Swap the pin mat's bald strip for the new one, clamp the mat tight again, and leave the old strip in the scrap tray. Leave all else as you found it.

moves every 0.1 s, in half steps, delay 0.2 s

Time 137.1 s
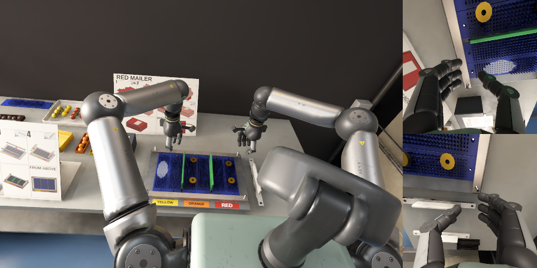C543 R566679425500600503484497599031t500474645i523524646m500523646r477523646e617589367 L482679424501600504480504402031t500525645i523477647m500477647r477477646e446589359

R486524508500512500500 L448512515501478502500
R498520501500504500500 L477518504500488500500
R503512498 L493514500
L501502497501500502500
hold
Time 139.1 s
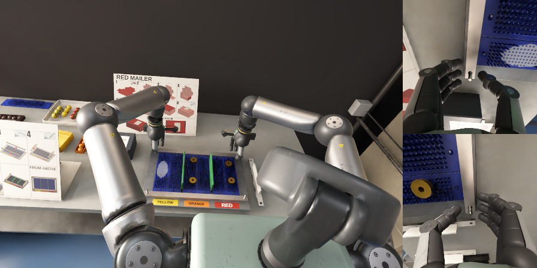C543 R560695429500600503499497600031t500474645i523524646m500523646r477523646e608600372 L466693429500600503501503400031t500525645i523477647m500477647r477477646e441598359

R502504496e497508502
Re496502500
hold
L501498497
hold
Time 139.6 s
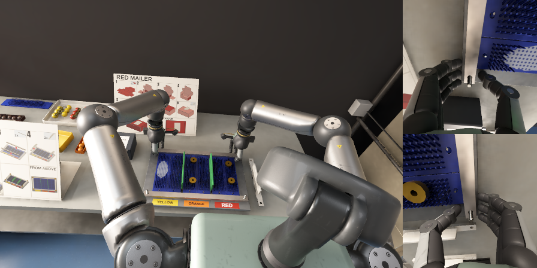C543 R560698429500600503499497600031t500474645i523524646m500523646r477523646e608601373 L466696429500600504501504400031t500525645i523477647m500477647r477477646e440600360

hold
L502498496
L505498497
hold
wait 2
Rt500503500i500497500m500497500r500497500 Lt500496500i500504500m500504500r500503500
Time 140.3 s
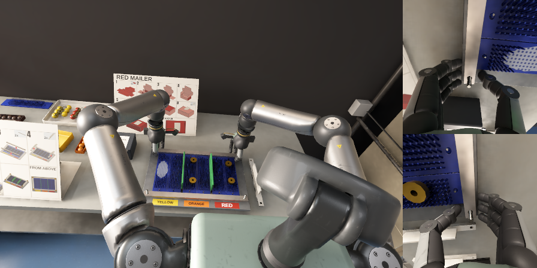C543 R560698429500600503499497600031t500474645i523524646m500523646r477523646e608601373 L467696429500600504501504400031t500525645i523477647m500477647r477477646e440600360

Rt500504500i500496500m500496500r500496500 Lt500495500i500505500m500505500r500505500
Rt500504500i500496500m500496500r500496500 Lt500495500i500505500m500505500
Rt500504500i500496500m500496500r500496500 Lt500495500i500505500m500505500r500505500
Rt500504500i500496500m500496500r500496500 Lt500495500i500505500m500505500r500505500
Rt500504500i500496500m500496500r500496500 Lt500495500i500506500m500505500r500505500
Rt500504500i500496500m500495500r500495500 Lt500497499i500502499m500502499r500501499
Rt500501500i500500501m500499500r500499500 Lt500489496i500505498m500505498r500504498
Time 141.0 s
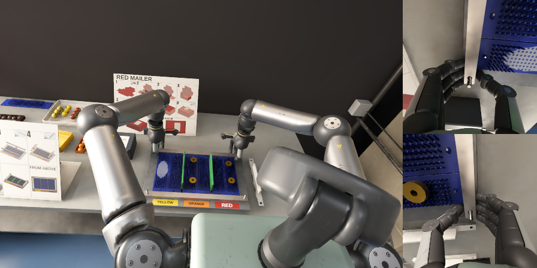C543 R560698429500600503499497600022t500479645i523519646m500518647r477518646e608601373 L467696429500600504501504400020t500520645i523482647m500482647r477482647e440600360

Rt500507498i500497499m500497499r500497499 Lt500482492i500509496m500509496r500508497
Rt500514494i500493497m500493497r500493497 Lt500481491i500510496m500510496r500509497
Rt500518492i500490496m500490496r500490496 Lt500481492i500511496m500511496r500510497
hold
R502488499t500518493i500490497m500490497r500490497 L502488496
R501470497 L502472496i500511496
